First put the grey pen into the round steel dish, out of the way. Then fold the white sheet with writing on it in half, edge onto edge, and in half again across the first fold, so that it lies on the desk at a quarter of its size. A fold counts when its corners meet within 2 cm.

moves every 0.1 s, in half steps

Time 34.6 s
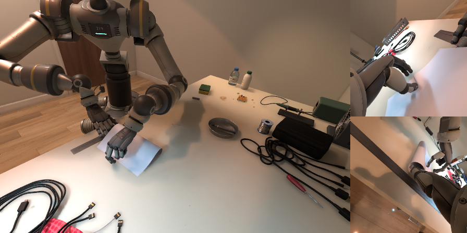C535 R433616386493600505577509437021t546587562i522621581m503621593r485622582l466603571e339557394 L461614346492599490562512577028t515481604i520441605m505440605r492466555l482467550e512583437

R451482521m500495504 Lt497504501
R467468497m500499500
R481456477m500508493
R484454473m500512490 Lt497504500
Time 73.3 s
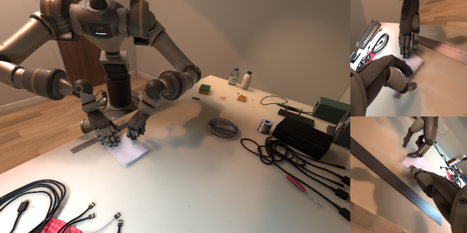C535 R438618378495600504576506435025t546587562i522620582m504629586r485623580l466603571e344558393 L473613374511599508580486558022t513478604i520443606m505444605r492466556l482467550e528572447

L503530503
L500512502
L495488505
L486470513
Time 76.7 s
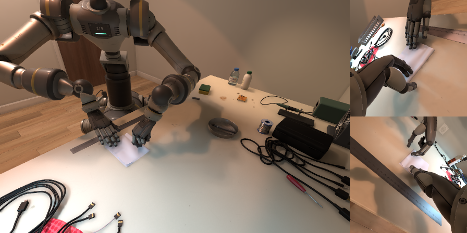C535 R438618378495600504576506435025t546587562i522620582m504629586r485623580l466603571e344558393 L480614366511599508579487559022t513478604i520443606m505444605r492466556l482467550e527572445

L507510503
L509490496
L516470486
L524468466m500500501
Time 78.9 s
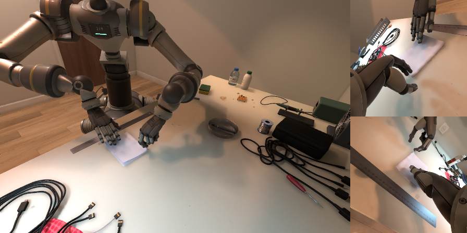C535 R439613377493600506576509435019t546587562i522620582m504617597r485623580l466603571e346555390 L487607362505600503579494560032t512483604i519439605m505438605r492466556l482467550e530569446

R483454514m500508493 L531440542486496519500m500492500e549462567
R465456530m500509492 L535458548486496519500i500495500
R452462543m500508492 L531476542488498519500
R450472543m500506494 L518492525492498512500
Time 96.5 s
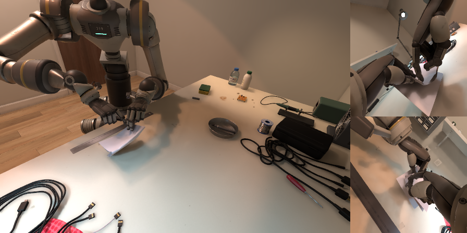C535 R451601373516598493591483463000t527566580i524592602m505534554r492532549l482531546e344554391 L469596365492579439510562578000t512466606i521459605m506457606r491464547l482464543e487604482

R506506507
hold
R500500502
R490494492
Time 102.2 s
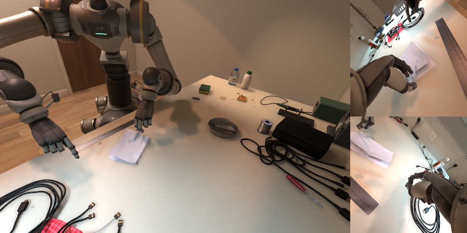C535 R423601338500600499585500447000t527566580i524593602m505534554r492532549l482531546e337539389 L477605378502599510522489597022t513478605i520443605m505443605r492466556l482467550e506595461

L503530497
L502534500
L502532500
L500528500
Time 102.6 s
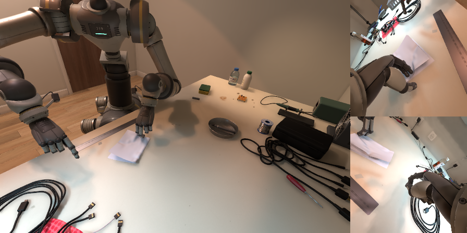C535 R423601338500600500585500447000t527566580i524593602m505534554r492532549l482531546e337539389 L478612378503599514523486596022t513478605i520443605m505443605r491467556l482467550e506596462

L500522500
L500512500
hold
Lm500499500
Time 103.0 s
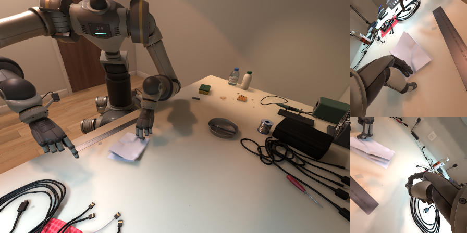C535 R422601338500600499585500447000t527566580i524593602m505534554r492532549l482531546e337539389 L477614378503599513523487596021t513478605i520444605m505444605r491467556l482467550e505596463

hold
R502500502 L500504502
R510502508499500496500 L500492502
R518504517497500495500 L502478500i501499501m500498501
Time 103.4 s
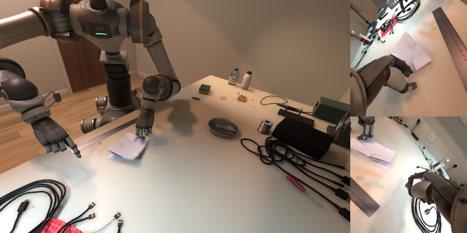C535 R424602339501600499585498447000t527566580i524593602m505534554r492532549l482531546e337539389 L477613378503599514523486596022t513478605i520443605m505443605r491467556l482467550e505596463

R526504525497500495500 L499468484m500499500
R533504530496500493500 L495466466
R535506531496500493500 L492472442m500501500
R536508533497500495500 L490480422i499500499
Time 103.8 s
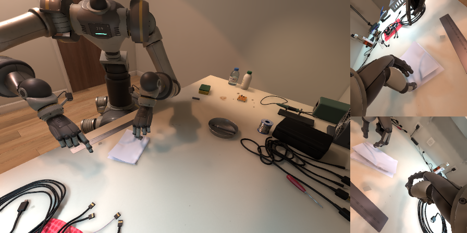C535 R431603345506600496584493447000t527566580i524593602m505534554r492532549l482531546e338542389 L476607369503599514523486596022t513478605i521443606m505443605r491467556l482467550e504595454

R536508533497500495500 L488490413
R535506531496500493500 L488500417
R531506528496500493500 L491510430
R523504522497500495500 L494520450
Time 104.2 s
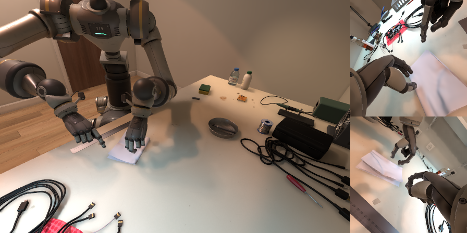C535 R438604352511599494584487447000t527566580i524593602m505534554r492532549l482531546e340546389 L474608352503599514523486596022t513478605i520443605m505444605r491467556l482467550e499591439

R513502512497500497500 L497526474
L498530492
L500530500
L500524502
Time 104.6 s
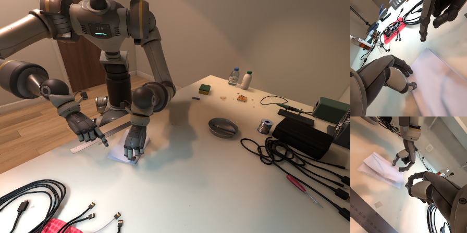C535 R439604352512599493584486447000t527566580i524593602m505534554r492532549l482531546e341548390 L474614350503599514523486596022t513478605i520443605m505444605r491467556l482467550e498591438

R498502500 L500514500
hold
Lm500499500
Li501500501
hold
Li501499501
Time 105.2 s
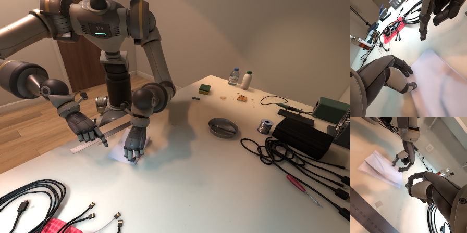C535 R439604353512599493584486447000t527566580i524593602m505534554r492532549l482531546e340548390 L474614350503599513523487597021t513478605i520444605m505444605r491467556l482467550e497592438

L500504502m500498501
hold
R504510499 Li500498500
R511528502
R513542503
R509544502
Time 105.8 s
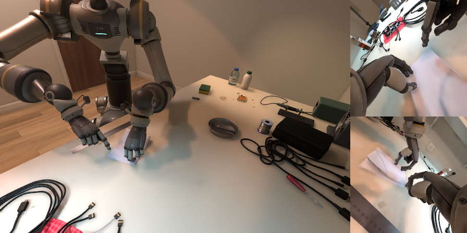C535 R441610353512599493584486447000t527566580i524593602m505534554r492532549l482531546e343551390 L474614350503599513523487597022t513478605i520444605m505444605r491467556l482467550e497592438

R504538501
R502530500 Li500498501
R502524500
R502518500
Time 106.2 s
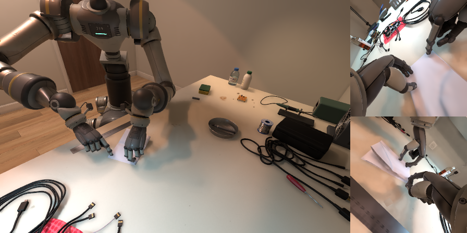C535 R441617353512599493584486447000t527566580i524593602m505534554r492532549l482531546e344555391 L474614350503599513523487597022t513478605i520444605m505443605r491467556l482467550e497592438

R502512500 Lm501498500
hold
Li501497500
Ri501499500 L497504503
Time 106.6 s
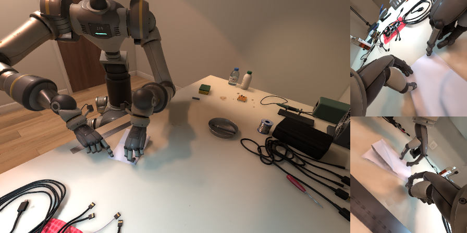C535 R442618353512599493584486447000t527566580i524593602m505534554r492532549l482531546e345556391 L474614350503599513523487597022t513478605i520444605m506442605r491467556l482467550e497592438

L495504503m500500501
L492504502
Ri501499500 L494504501
Lm499500500
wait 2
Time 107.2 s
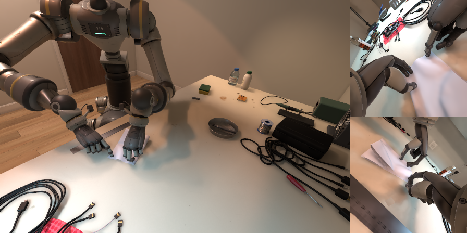C535 R442618353512599493584486447000t527566580i524593602m505534554r492532549l482531546e345556391 L473614350503599513522487597022t513478605i520443605m505443605r491467556l482467550e497592438

L498490502
R500498500 L499476504
R500488500 L504462511i500501500m500501500
R498474500 L510460527
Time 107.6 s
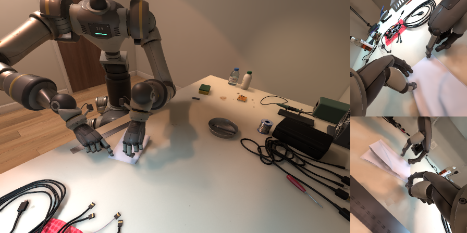C535 R442616353512599493584486447000t527566580i525592602m505534554r492532549l482531546e344555391 L473609352503599513523486596023t513478605i520442605m505443605r491467556l482467550e498591438

R498458509i499500500 L519464551
R497452523 L526472572
R502456549 L530484584
R507462572 L528494584e528512574
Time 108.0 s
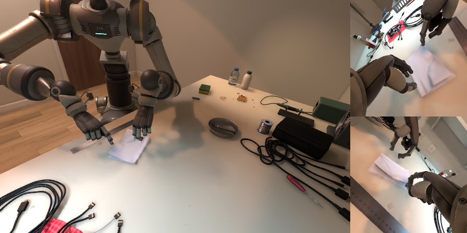C535 R442607361512599493584486447000t527566580i524592602m505534554r492532549l482531546e341552391 L479603368503599513523487596022t513478605i520443605m505444605r491467556l482467550e505592448

R514474587 L524502573
R515486591 L518506555
R517496578 L509506531
R512498559e509514502 L502502510
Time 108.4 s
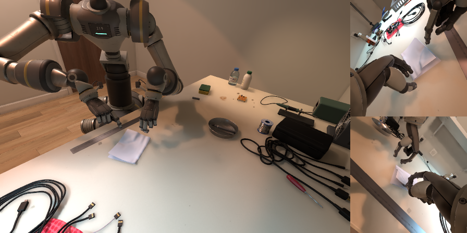C535 R445604378512599493584486447000t527566580i524592602m505534554r492532549l482531546e340556393 L482604378503599513523486596022t513478605i520443605m505444605r491467556l482467550e508594460

R507500531
hold
hold
hold
hold
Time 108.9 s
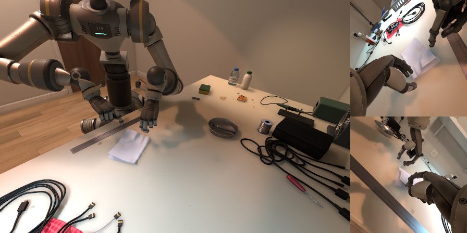C535 R445604381512599493584486447000t527566580i524592602m505534554r492532549l482531546e341557393 L482604378503599514523486596022t513478605i520443605m505444605r491467556l482467550e508594460

R500500500 L495502478
L492502453
L487504431
L483508420
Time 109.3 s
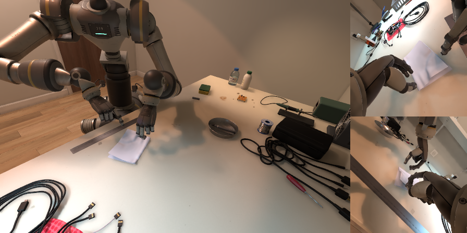C535 R445604381512599493584486447000t527566580i524592602m505534554r492532549l482531546e341557393 L480605367503599514523486596022t513478605i520443605m505444605r491467556l482467550e506593452

L482512414
L482518416
L485520430
L489522449
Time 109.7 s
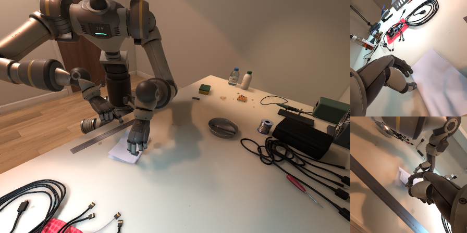C535 R445604381512599493584486447000t527566580i524592602m505534554r492532549l482531546e341557393 L476609350503599514523486596022t513478605i520443605m505444605r491467556l482467550e500590438

L494522473
L496524493
L496522501
L495522503
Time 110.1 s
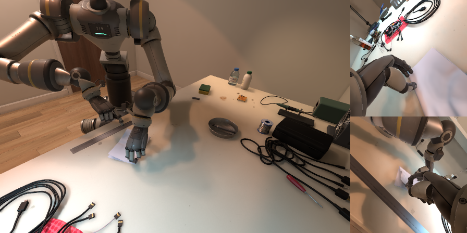C535 R445604381512599493584486447000t527566580i524592602m505534554r492532549l482531546e341557393 L475613348503599514523486596022t513478605i520443605m505444605r491467556l482467550e498590436

L494518501
hold
L502492508m501499500
L506474519
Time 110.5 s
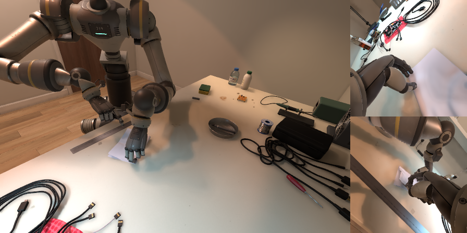C535 R445604381512599493584486447000t527566580i524592602m505534554r492532549l482531546e341557393 L475613349503599514523486596022t513478605i520443605m505444605r491467556l482467550e498591437

L514472538
L519484551
L515504540
L506516517
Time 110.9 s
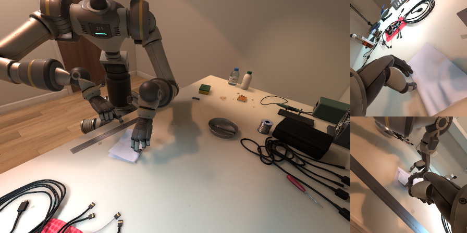C535 R445604381512599493584486447000t527566580i524592602m505534554r492532549l482531546e341557393 L478611358503599513523486596022t513478605i520443605m506443605r491467556l482467550e502592444

L497522505
L494522501
L494518501
Lm499500500
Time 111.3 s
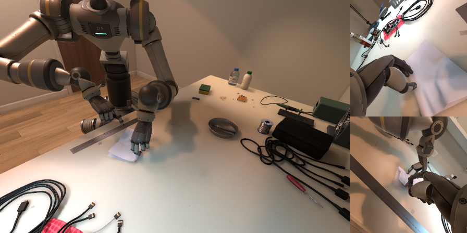C535 R445603381512599493584486447000t527566580i524592602m505534554r492532549l482531546e341557393 L477614358503599513522487597021t513478605i520444605m506444605r491467556l482467550e501593445

L500492508m499499501
L504474518
L514472536
L521484551
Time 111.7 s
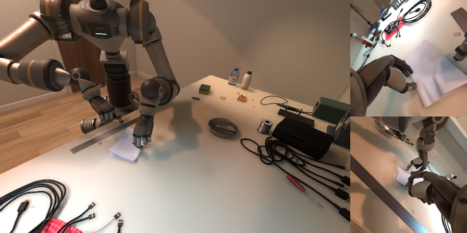C535 R445604381512599493584486447000t527566580i524592602m505534554r492532549l482531546e341557393 L479610364503599513522486596022t513478605i520443605m505443606r491467556l482467550e503593448

L517504539
L505518515
R500502500 L497522503
L492520502
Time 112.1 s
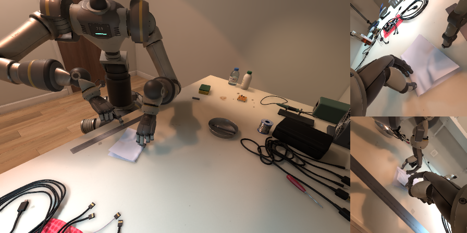C535 R445604381512599493584486447000t527566580i524592602m505534554r492532549l482531546e341557393 L480613367503599514523486596022t513478605i520443605m505443606r491467556l482467550e505594454

L494516501
L498510502
L502492508m501500500
L506474517
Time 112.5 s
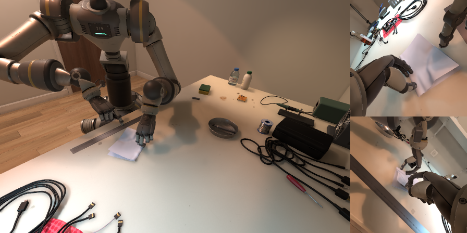C535 R445604381512599493584486447000t527566580i524592602m505534554r492532549l482531546e341557393 L480613368503599514523486596022t513478605i520443605m505444605r491467556l482467550e505594454

L512472536
L517486552e515502544
L513504540
L504516518
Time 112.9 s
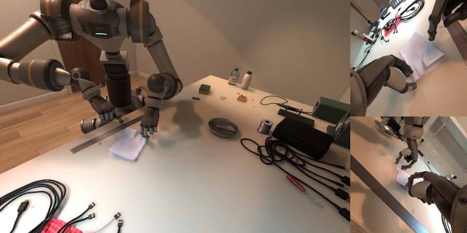C535 R445604381512599493584486447000t527566580i524592602m505534554r492532549l482531546e341557393 L482611377503599513523486596022t513478605i520443605m506444605r491467556l482467550e508595461

L499522504
L496522501
L498518500
L498510500
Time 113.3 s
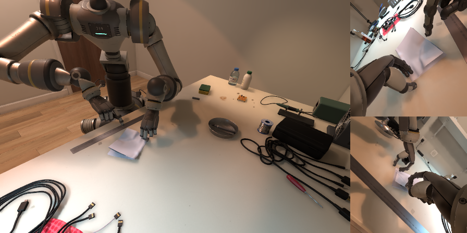C535 R445604381512599493584486447000t527566580i524592602m505534554r492532549l482531546e341557393 L482614377503599513523487597021t513478605i520444605m506444605r491467556l482467550e507595463

L500492502
L500470502
L501452504
L499448506
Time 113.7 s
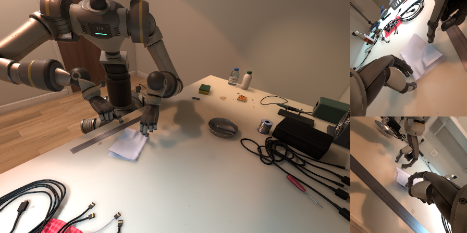C535 R445604381512599493584486447000t527566580i524592602m505534554r492532549l482531546e341557393 L482607378503599513523486596022t513478605i520443605m506444605r491467556l482467550e508594461

L499468506
hold
hold
hold
R496500482 L501498485
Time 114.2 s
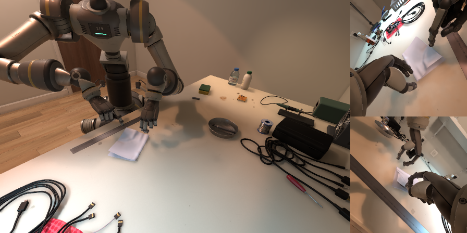C535 R445604381512599493584486447000t527566580i524592602m505534554r492532549l482531546e341557393 L482605378503599514523486596022t513478605i520443605m506444605r491467556l482467550e509594460

R490500461 L502498469
R486502442 L501500455
R484504434 L501500449
R485508430 L502502444
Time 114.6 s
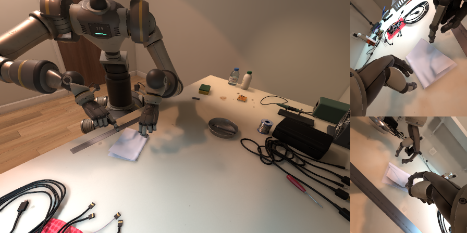C535 R443604370512599493584486447000t527566580i524592602m505534554r492532549l482531546e339553392 L482604369503599514523486596022t513478605i520443605m506444605r491467556l482467550e508592452

R487514429 L501506445
R493518440 L501510445
R497520456 L501514447
R499530478 L501516457
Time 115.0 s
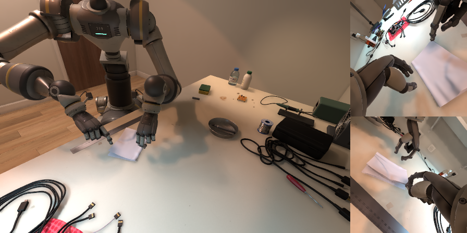C535 R441608357512599493584486447000t527566580i524592602m505534554r492532549l482531546e341551391 L483606357503599514523486596022t513478605i520443605m506444605r491467556l482467550e505590443

R501540494 L499518467498498498500
R502542502 L497524484
R500534502 L499526494500500500500
R500526502 L500524500
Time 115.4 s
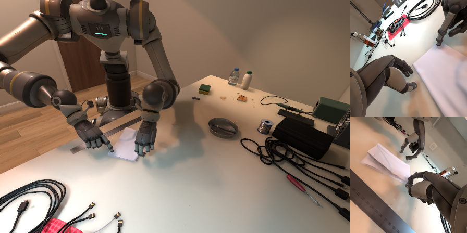C535 R441616356512599493584486447000t527566580i524592602m505534554r492532549l482531546e343555392 L482611353503599514522486597022t513478605i520443605m506444605r491467556l482467550e503591441

R500518500 L498514500
R500510500 L494508501
L492502502
L492502502
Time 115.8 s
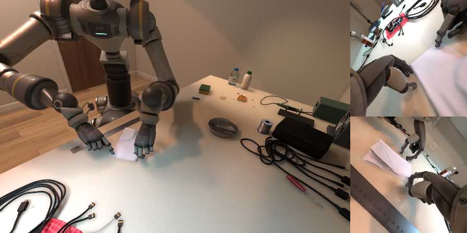C535 R441618356512599493584486447000t527566580i524593601m505534554r492532549l482531546e343557392 L481613353503599514522486597022t513478605i520443605m506444605r491467556l482467550e502591442

L492500502
L490500502
L490500502
Ri501498501 L492500502
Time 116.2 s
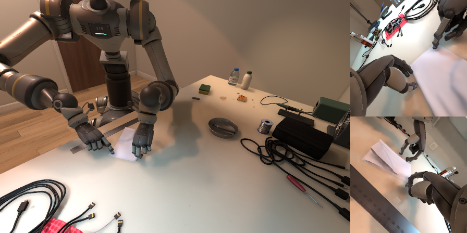C535 R441618356513599493584485447000t527566580i524593601m505534554r492532549l482531546e343557392 L479613354503599514522486597022t513478605i520443605m506444605r491467556l482467550e501592442

L494500501
L496500501
Ri500498501
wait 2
Ri500498501 L502502498
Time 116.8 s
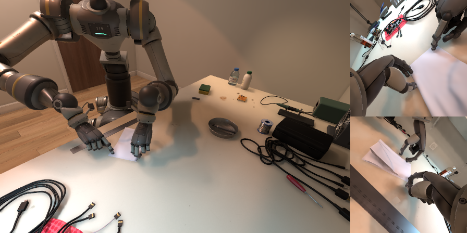C535 R441618356513599492584485447000t527566580i524593602m505534554r492532549l482531546e343557392 L478613354503599514522486597022t513478605i520443605m506444605r491467556l482467550e501592442

L503504497
L503506497
Ri500497501 L502508500
L498506500i499500500
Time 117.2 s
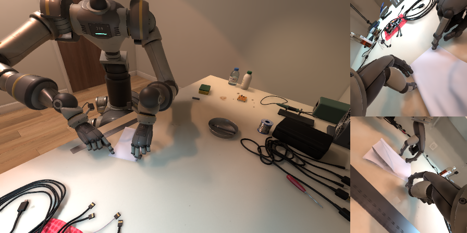C535 R441618356513599492584485447000t527566580i524593602m505534554r492532549l482531546e343557392 L479614354503599513522486597022t513478605i520443605m506444605r491467556l482467550e501592442

L494504501
L490504502
L490504502
L490504502
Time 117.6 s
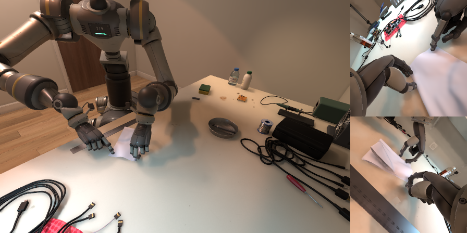C535 R441618356513599492584485447000t527566580i524593602m505534554r492532549l482531546e343557392 L477614354503599513522486597021t513478605i519445605m506444605r491467556l482467550e500592442

Ri500497501 L490504502
Li501498501
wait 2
Li502497501
L498496502
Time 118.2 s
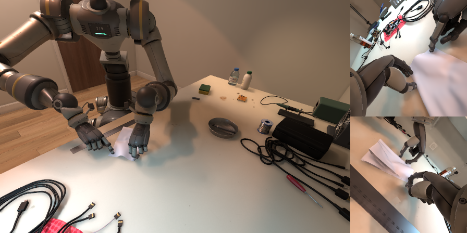C535 R441618356513599492584485447000t527566580i524592602m505534554r492532549l482531546e343557392 L476614354503599513522487597021t513478605i520445605m506444605r491467556l482467550e500592442

L498484502
R498496500 L501470504
R498484500 L503460514i499500499
R498466500 L509460531i499501499
